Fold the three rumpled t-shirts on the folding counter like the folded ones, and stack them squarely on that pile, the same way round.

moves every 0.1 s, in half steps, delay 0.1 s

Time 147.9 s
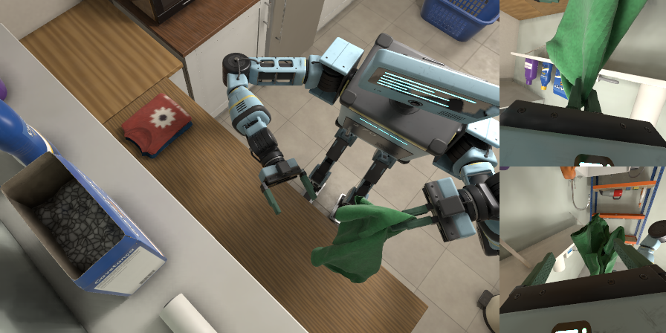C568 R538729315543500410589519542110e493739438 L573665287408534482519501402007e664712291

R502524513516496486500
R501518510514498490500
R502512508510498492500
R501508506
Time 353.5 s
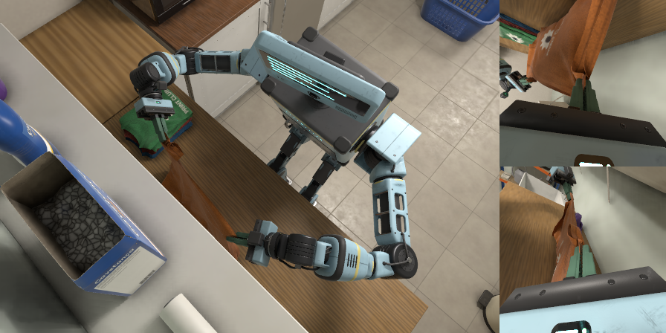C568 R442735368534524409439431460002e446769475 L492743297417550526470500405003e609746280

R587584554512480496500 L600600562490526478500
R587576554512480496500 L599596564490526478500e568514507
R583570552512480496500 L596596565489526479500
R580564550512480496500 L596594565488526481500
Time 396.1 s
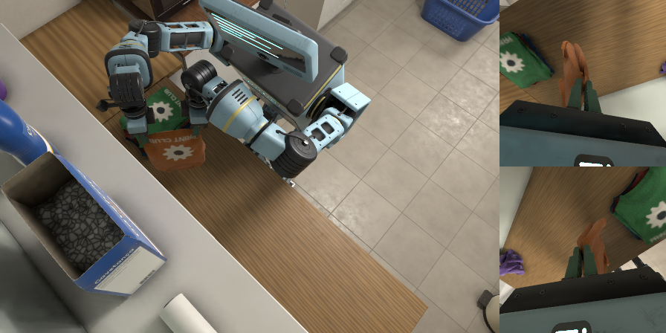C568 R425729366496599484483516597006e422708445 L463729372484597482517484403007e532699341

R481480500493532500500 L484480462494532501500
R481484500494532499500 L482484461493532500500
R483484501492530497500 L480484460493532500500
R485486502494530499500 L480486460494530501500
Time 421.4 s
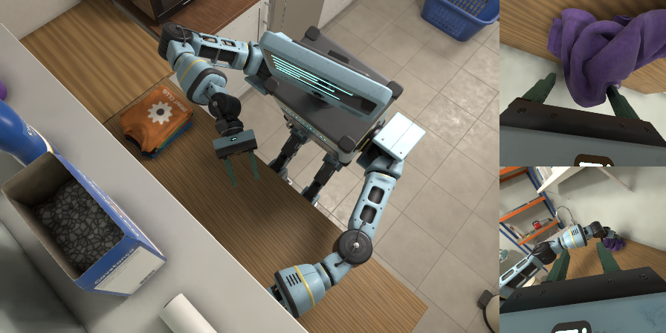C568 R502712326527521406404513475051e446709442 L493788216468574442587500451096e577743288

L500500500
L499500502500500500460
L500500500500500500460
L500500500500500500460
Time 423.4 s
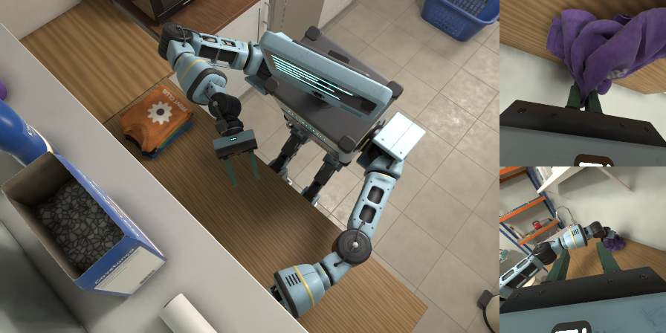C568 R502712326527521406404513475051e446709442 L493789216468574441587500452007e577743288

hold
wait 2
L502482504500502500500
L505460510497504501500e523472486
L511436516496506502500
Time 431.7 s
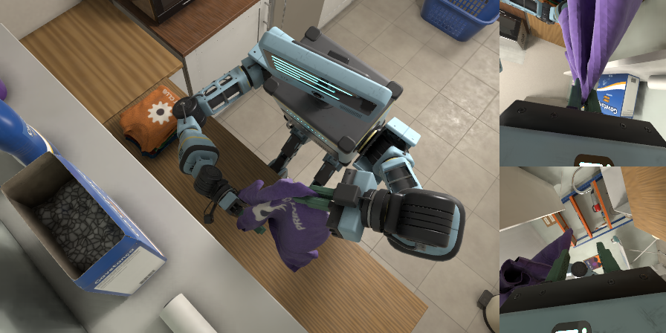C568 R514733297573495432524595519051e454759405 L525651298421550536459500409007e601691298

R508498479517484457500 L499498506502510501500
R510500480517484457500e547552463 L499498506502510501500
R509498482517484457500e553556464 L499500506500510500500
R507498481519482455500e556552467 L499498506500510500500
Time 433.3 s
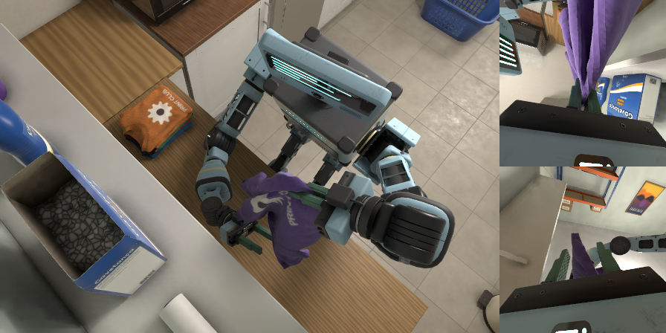C568 R518731288573458446569543559051e478781390 L524651301428549549444500417007e594689301

hold
hold
hold
hold
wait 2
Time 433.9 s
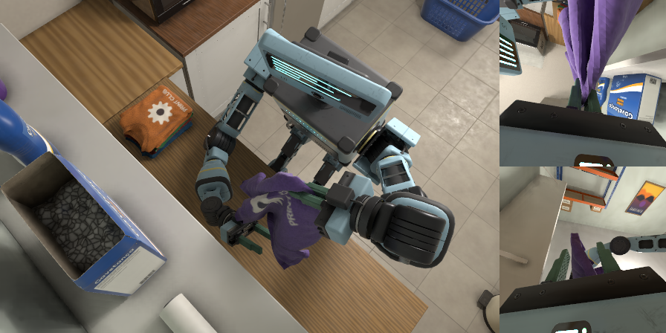C568 R518731288573458446568543559051e478781390 L524651301428549549444500417007e594689301

hold
R504500490502506501500
R510500480502512501500
R518498471502518504500
R522494464506524506500
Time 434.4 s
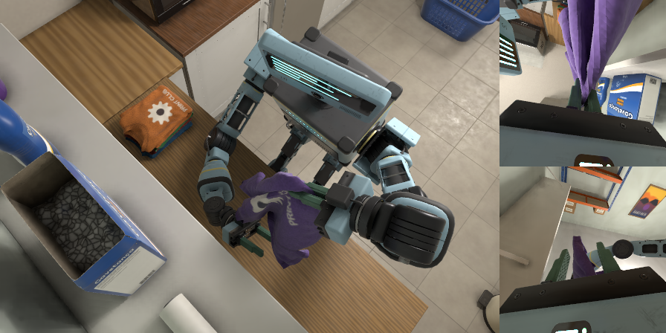C568 R519731285570459441571543555051e479781390 L523651301428549549444500417007e594689301

R522490464505526508500
R519488469504526505500
R520486475504522505500
R520482479502518504500
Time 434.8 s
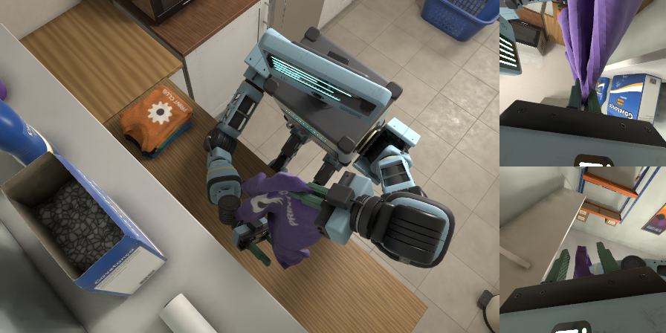C568 R524729278559464428579545543051e479778388 L524651301428549549444500417007e594689301

R521476485
R521472489
R518474494
R512478496
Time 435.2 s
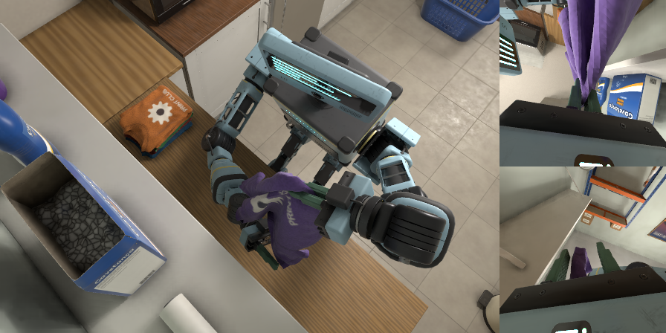C568 R528723275556465425580546538051e478772386 L524651301428549549444500417007e594689301

R506488499
hold
R500500500
hold
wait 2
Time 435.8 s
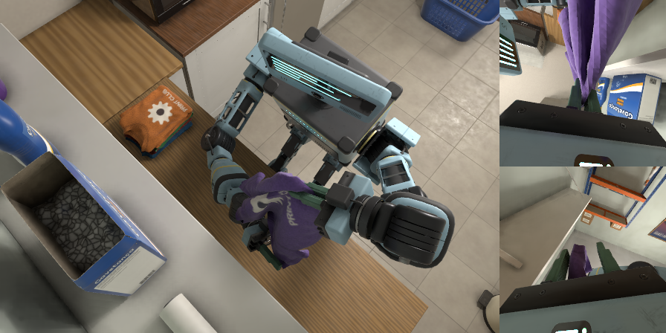C568 R530721275556465425580546538051e478770384 L524651301428549549444500417007e594689301

R500500500500500500486
hold
hold
hold
R500500500502500501488
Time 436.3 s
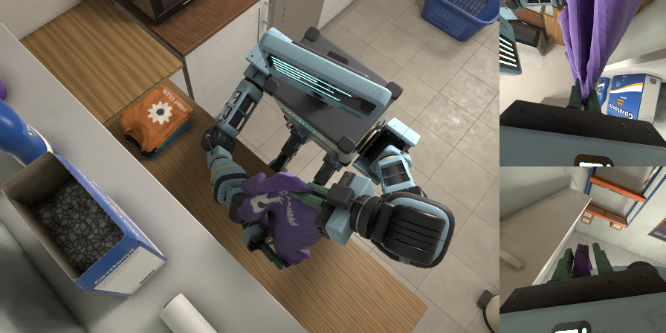C568 R530721275556465425580546538037e478770384 L524651301428549549444500417007e594689301

hold
hold
R498500499
hold
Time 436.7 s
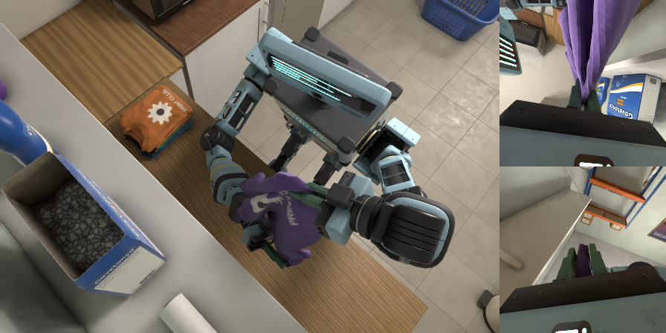C568 R530721275556466424580546539025e477769384 L524651301428549549444500417007e594689301

hold
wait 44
R500500500500500500490
R500500500500500500490
R500500500500500500490
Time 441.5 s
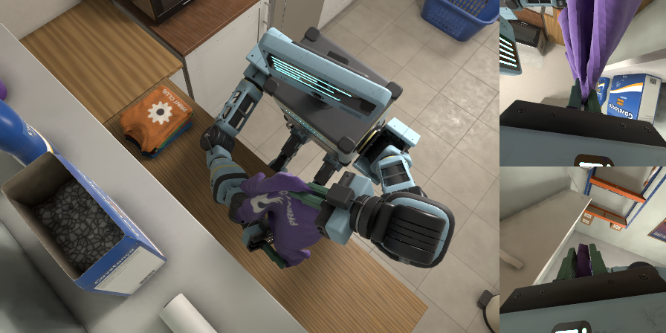C568 R529721275556466424580546539018e477769384 L524651301428549549444500417007e594689301

R500500500500500500496
hold
hold
R500498500500500500494
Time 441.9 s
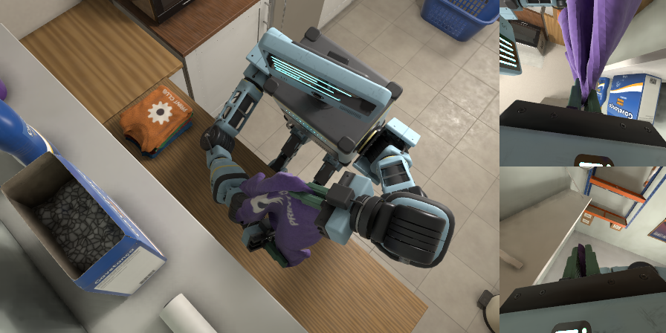C568 R529721275556466424580546539011e477769384 L524651301428549549444500417007e594689301

R498498499500500500494
hold
hold
hold
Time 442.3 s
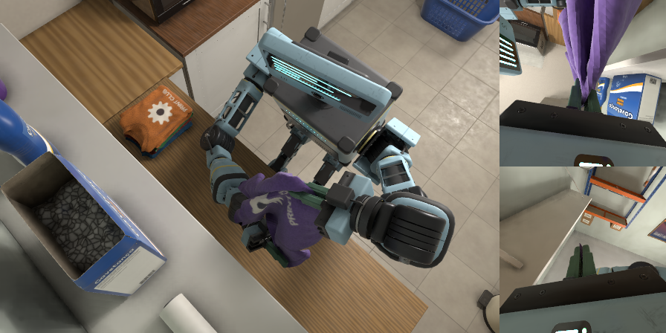C568 R529721275556466424580546539003e477769384 L524651301428549549444500417007e594689301

hold
hold
hold
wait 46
R496498502497504505500 L518506494500498500500
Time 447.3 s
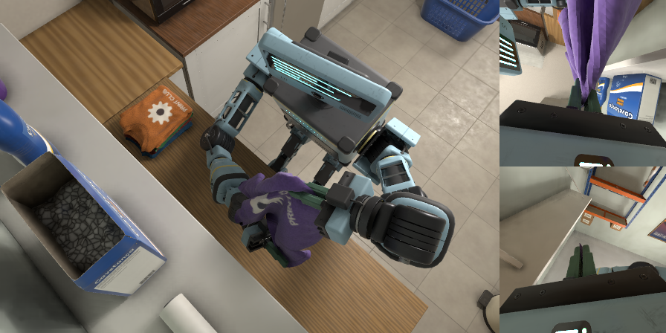C568 R529721275556466424580546539003e477769384 L524651301428549549444500417007e594689301

R491496506495508511500 L536514487499494497500e543518473
R484492511494512517500 L558522479498490496500
R479488515492514524500 L569526477498488496500
R477484519492516528500 L568528474498488496500
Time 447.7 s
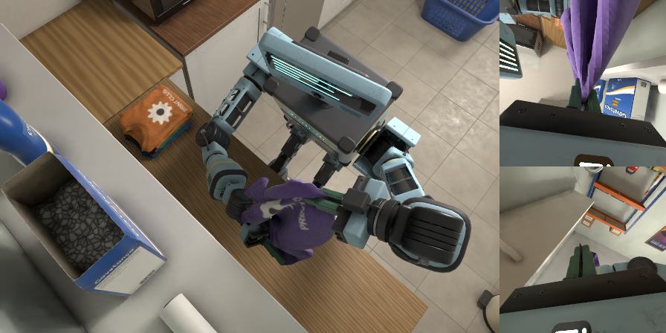C568 R527720276554468422578555531003e473766386 L532654298426550544449500414007e602692296

R477480519492516528500 L562526475497488493500
R474476519493516526500 L555522480497488493500
R473474521491516525500 L547520482496488495500
R474470524490516527500e465400537 L536516484496488495500
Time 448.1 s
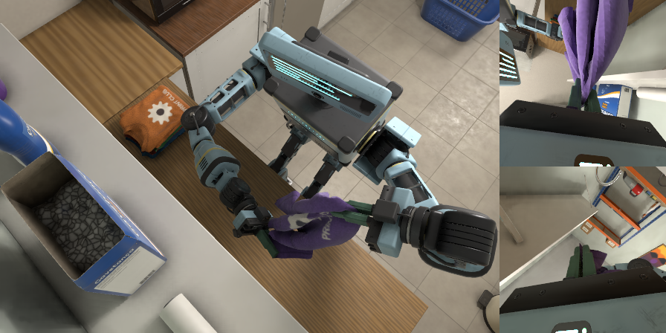C568 R521715280550474417568571518003e462750392 L545659293424554536457500410007e615699291

R474470524493516526500e474400538 L526512488499486494500
R471466524495516527500 L513506494497488493500
R473468525496514528500 L505502496498490492500e511488509
R471460527495512530500 L498500499496490491500
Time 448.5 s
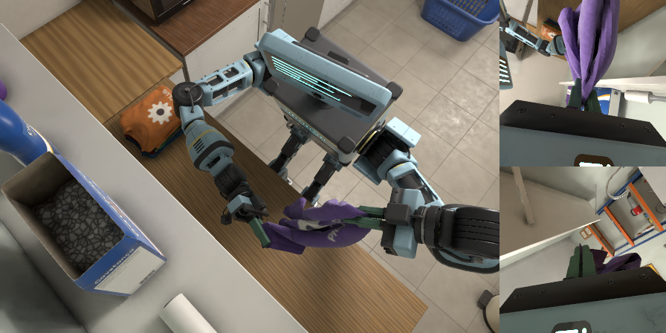C568 R515708285545478413554584507003e456729400 L550662291423558528466500406007e620701290

R469454530498512529500 L496500500496488491500
R472450534498512529500 L492500502496490491500
R472444537498512529500 L492498502498490492500
R471442536500510531500 L489498503498490492500
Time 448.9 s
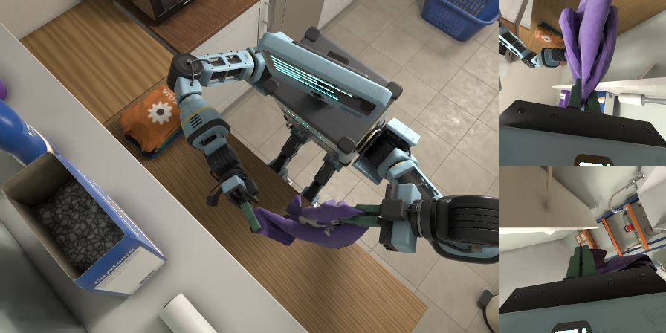C568 R509698292541485410535594500003e456709411 L549662291426564521473500404007e620697293

R472436537500510531500 L489498503496490491500
R472434537498512529500 L487498502496490491500
R477434537498512529500 L489496503496490491500
R478434538500508531500 L489498503497490489500
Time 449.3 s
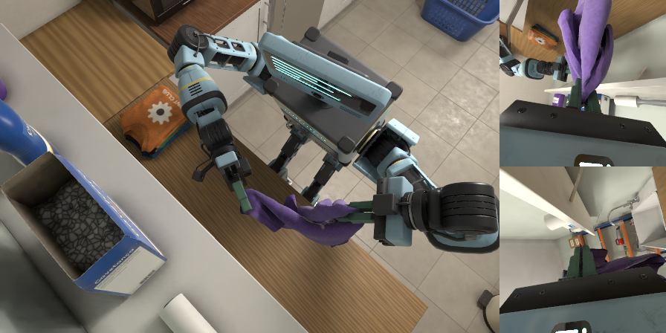C568 R503685300536492407513599497003e460694423 L546661292429569514480500402007e617693295

R481434538500504531500 L489498503497490489500
R483430539500500531500 L487496502498490487500
R486426541500498531500 L485496502498490487500
R488424542500498531500e488512509 L486496503498492487500
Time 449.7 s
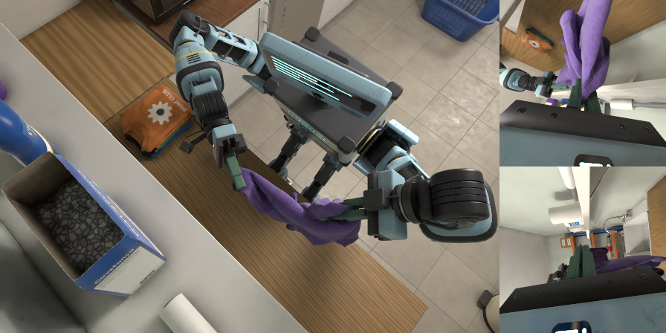C568 R499670308534500406490599496003e461689432 L544661292435575509487500401007e613689298

R492426542500498531500e489514498 L489494503497492489500
R495436535500498523500 L489494503497492489500
R495456523499500516500 L492496502498494492500
R499476513499500509500
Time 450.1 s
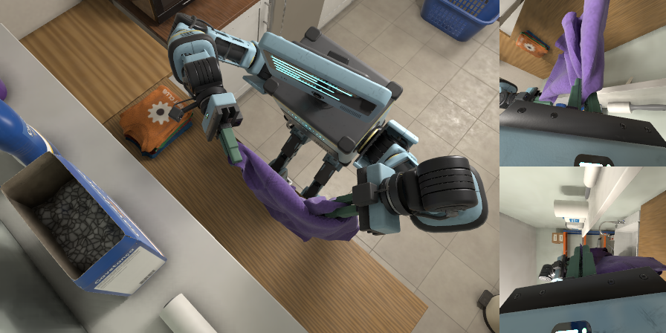C568 R497656316535506407471596495003e459691432 L541660293441580504492500400007e608684303

L501498498
R501500498
hold
hold
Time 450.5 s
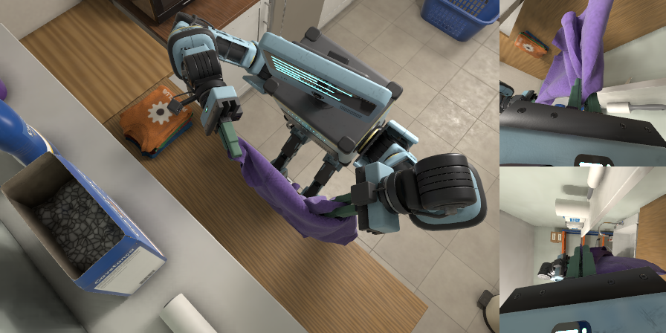C568 R497654317535507406468595495003e459690432 L541659293441581504493500400007e607683304

hold
L499500502
R500500500
hold
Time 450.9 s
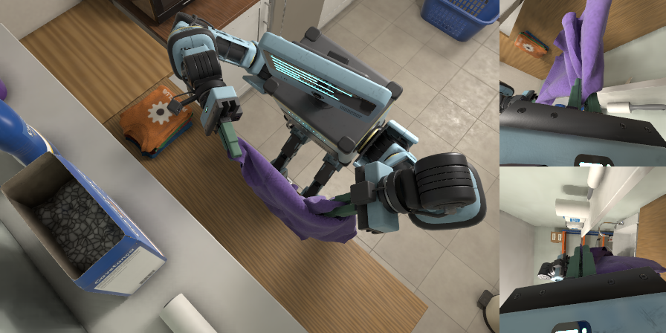C568 R497654317535507406469595495003e459690432 L541659293441581504493500400007e607683304

hold
hold
hold
hold
hold
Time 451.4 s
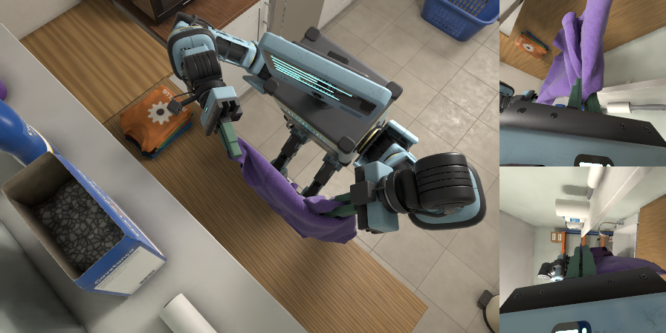C568 R497654317535507406469595495003e459690432 L541659293441581504493500400007e607683304

hold
hold
L500500500
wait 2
L500500500
hold
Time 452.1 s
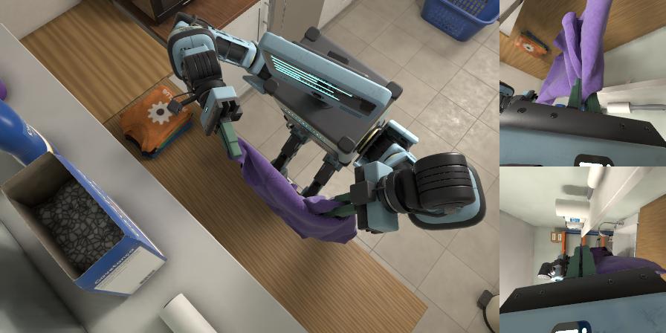C568 R497654317535507406469595495003e459690432 L541659293441581504493500400007e607683304

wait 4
L500500500500500500540
L500500500500500500540
L500500500500500500540
L500500500500500500529
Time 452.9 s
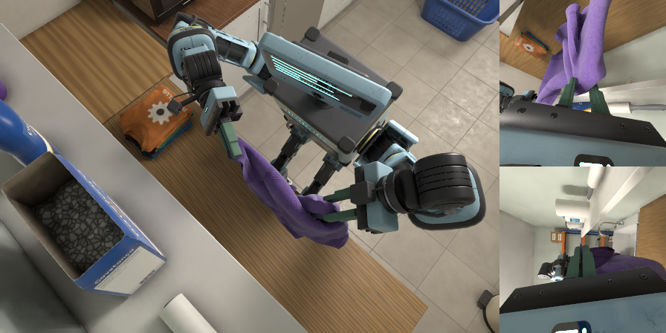C568 R497654317535507406469595495003e459690432 L541659293441581504493500400033e607683304

hold
hold
hold
hold
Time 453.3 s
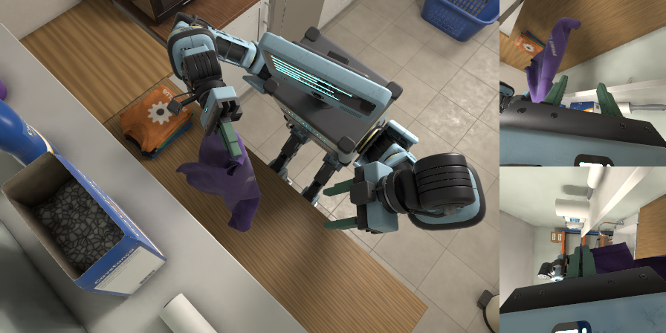C568 R497654317535507406469595495003e459690432 L541659293441581504493500400055e607683304

hold
hold
hold
hold
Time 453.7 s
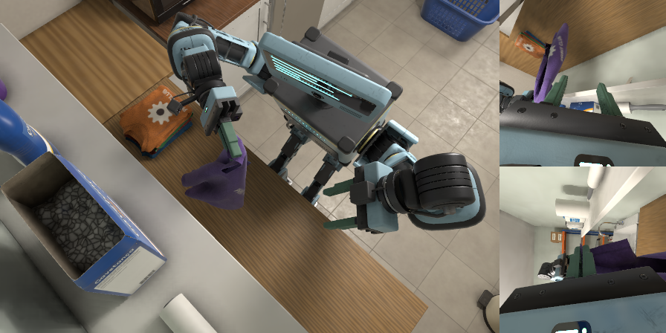C568 R497654317535507406469595495003e459690432 L541659293441581504493500400055e607683304

hold
hold
hold
R502496504500494500500 L506500494502502501500
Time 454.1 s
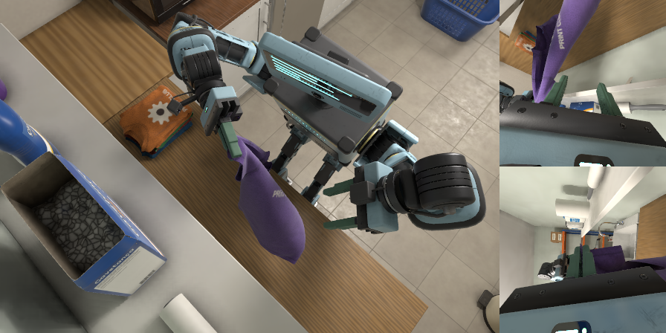C568 R497654317535507406469595495003e459690432 L541659293441581504493500400055e607683304

R505492508498486499500 L514502490501504503503
R507488511495478497500 L524506484501508506500e526512485
R509486515495472497500 L528508482500510507497
R510484518495470497500 L529510480502512508500
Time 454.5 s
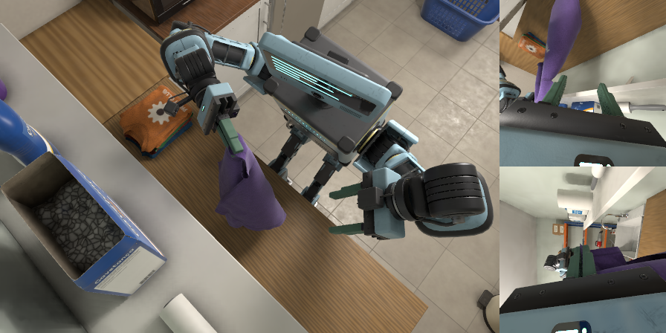C568 R498652319546504411471595490003e457694429 L544660291439579507489500401058e609685302

R512486519496470495500 L527514484502512508500
R511488521494470494500 L525520487503512507500
R512488519493470496500 L521522489501512506500
R511488521493470496500 L516524493502510508500
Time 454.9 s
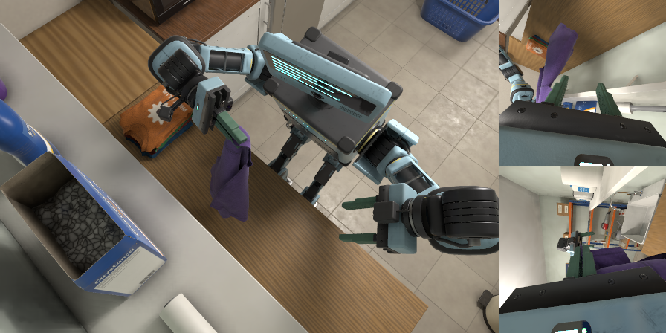C568 R500649324564499423477595480003e455702421 L550664287436575514480501402053e615690297

R512490522493468496500e505532451 L511526497502510508503
R513492520496470495500e509534447 L509528501505512510500
R513494517498472496500 L504530505508514514494e532546475
R512494519498472496500e516522456 L502538508508516517500
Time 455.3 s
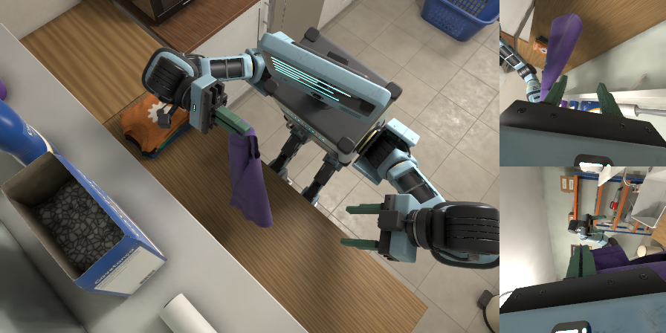C568 R502647328579495440485595473003e456708412 L552670287432570521472501404056e621698292

R512492522497472493500 L503542511509516520500
R510498518500472493500e521520454 L504552512512516519500
R511494521499472494500 L505558515512516519500e549572481
R513496520498472496500e526510458 L505564519512516519500
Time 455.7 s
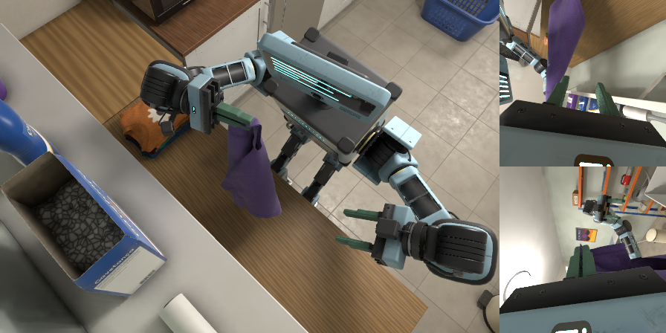C568 R505646332590491457495595469003e460712403 L552680290426558534461503408050e629711287

R516490524498472496500 L505566522512516519500
R512500519499472494500e530510460 L506580520512514519503
R509498520499472494500 L505588519512514519497
R511496521499472494500e534502465 L507590523512516519500
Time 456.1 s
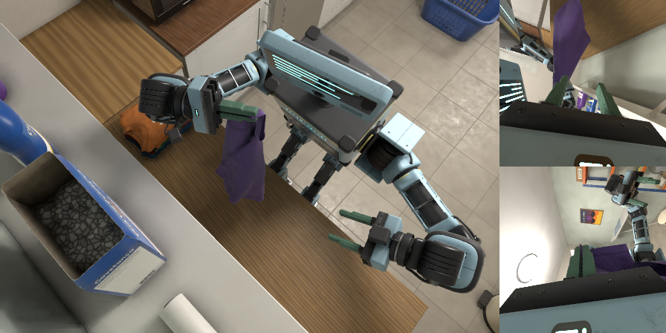C568 R507645337596487477505595468003e465714395 L553695294423544546451503413053e643727286

R513494525499472494500 L507594526511516521496
R512500522499472494500e535500470 L506600528511516521500
R511496521498474496500 L506598528510516518500e557528533
R508498514500478496500e527496479 L504586524509512512500
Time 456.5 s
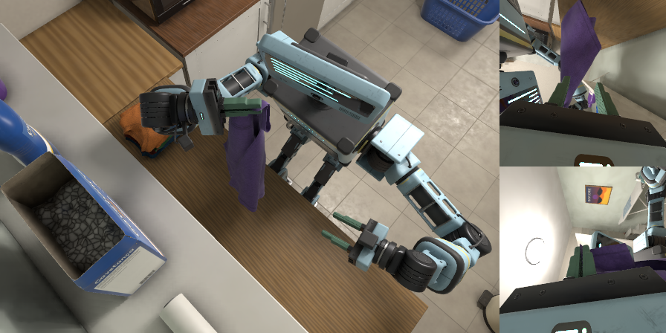C568 R509645342598483497516594469003e472714389 L554717300423528558440502420047e657740291

R509490520497482498500 L505554519504508512500
L500542512504506505500
R501498503
hold
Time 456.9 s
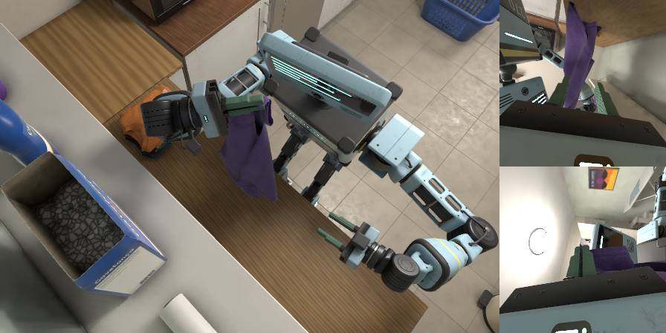C568 R510644344598481507520593470003e477713386 L555727303425520563436500423047e664741296

R500500500
hold
hold
L501500498
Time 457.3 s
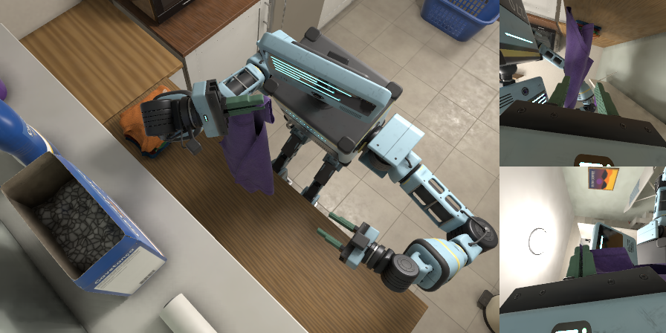C568 R510644344598482507520593470003e477713386 L555727303425521563436500423047e664741296

hold
hold
hold
hold
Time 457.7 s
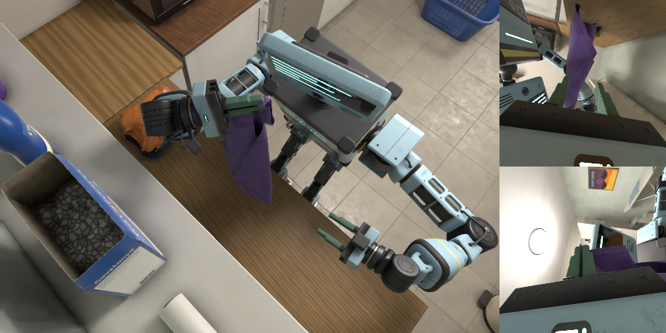C568 R510644344598482507520593470003e477713386 L555727303425521563436500423047e664741296

hold
hold
hold
hold
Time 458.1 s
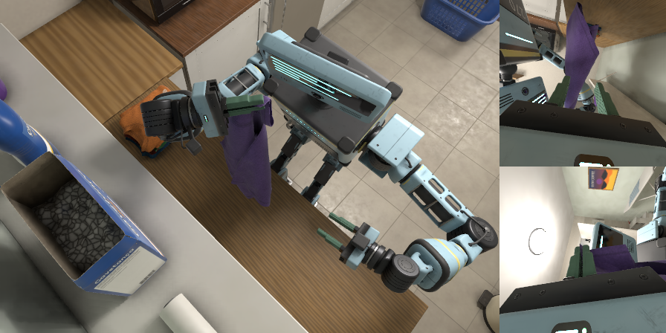C568 R510644344598482507520593470003e477713386 L555727303425521563436500423047e664741296

hold
hold
hold
hold
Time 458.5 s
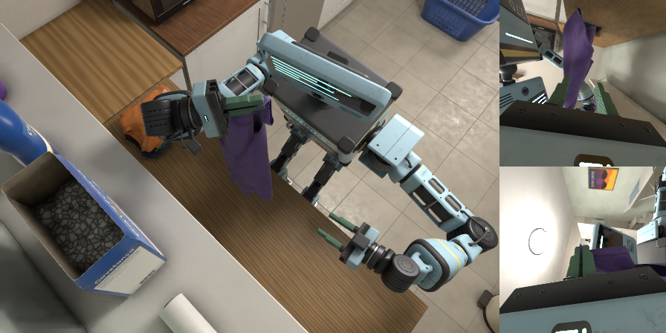C568 R510644344598482507520593470003e477713386 L555727303425521563436500423047e664741296

hold
hold
hold
hold
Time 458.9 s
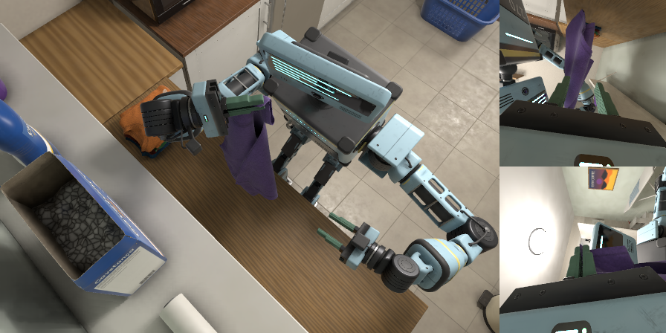C568 R510644344598482507520593470003e477713386 L555727303425521563436500423047e664741296

hold
hold
hold
hold
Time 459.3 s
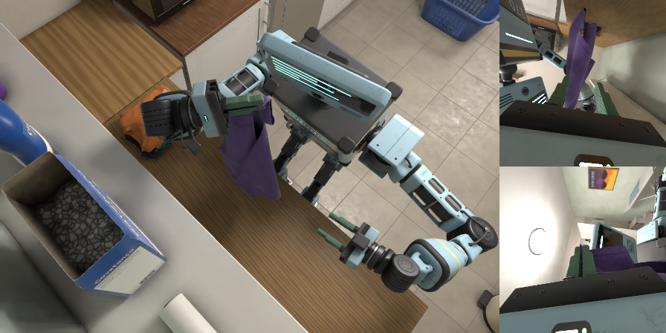C568 R510644344598482507520593470003e477713386 L555727303425521563436500423047e664741296

hold
hold
hold
hold
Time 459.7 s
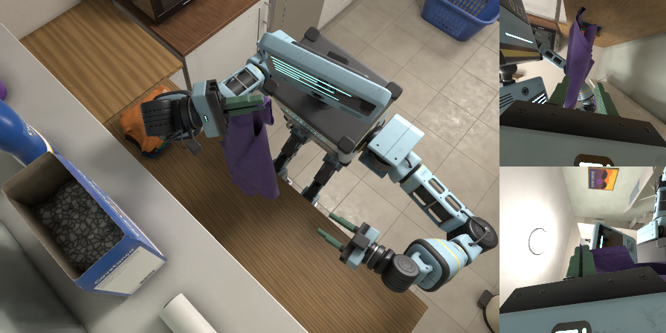C568 R510644344598482507520593470003e477713386 L555727303425521563436500423047e664741296

hold
hold
hold
hold
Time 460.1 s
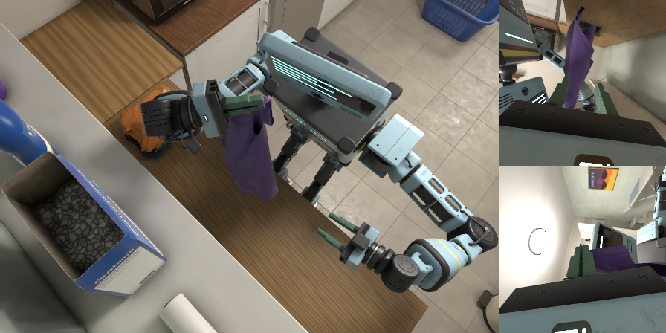C568 R510644344598482507520593470003e477713386 L555727303425521563436500423047e664741296

hold
hold
hold
hold
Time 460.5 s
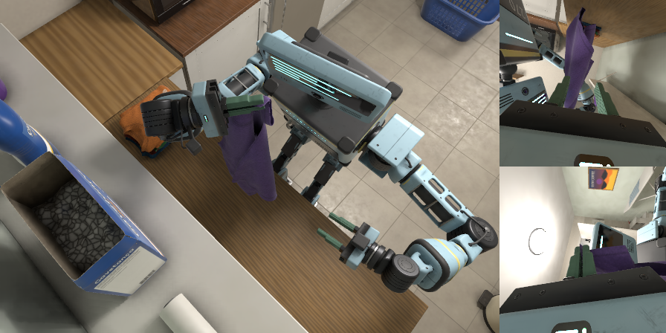C568 R510644344598482507520593470003e477713386 L555727303425521563436500423047e664741296

hold
hold
hold
hold
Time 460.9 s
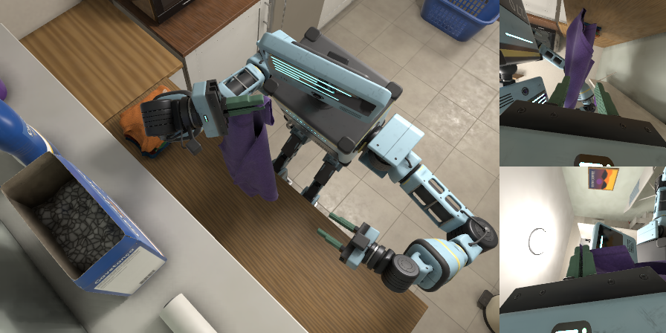C568 R510644344598482507520593470003e477713386 L555727303425521563436500423047e664741296

hold
hold
hold
hold
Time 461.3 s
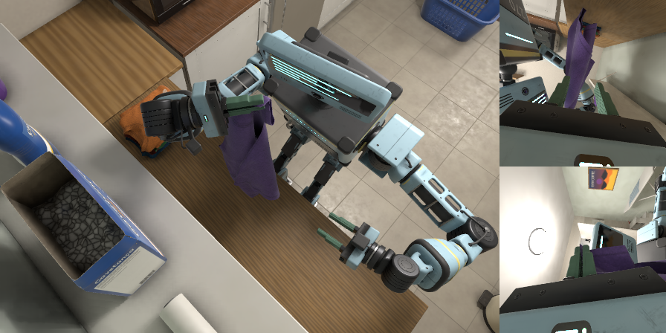C568 R510644344598482507520593470003e477713386 L555727303425521563436500423047e664741296

hold
hold
hold
hold
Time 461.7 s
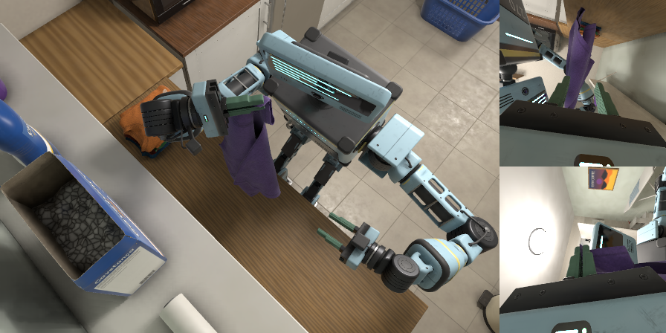C568 R510644344598482507520593470003e477713386 L555727303425521563436500423047e664741296

hold
hold
hold
hold
